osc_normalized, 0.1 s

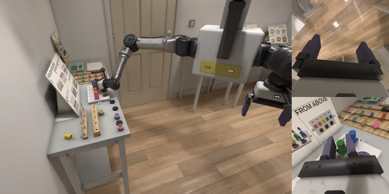R 274 -809 79, 3 -99 -13, -100 -3 0, 28. L 494 164 285, 0 0 -100, 0 -100 0, 94. Base. Camera 1017 6 601, -75 -39 -53, -46 89 0

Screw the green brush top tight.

[-0.001, -0.004, -0.005, 0.099, 0.002, 0.007, 0.41, 0.000, 0.000, 0.000, 0.000, 0.000, 0.000, -1.00, 0.000, 0.000, 0.000]
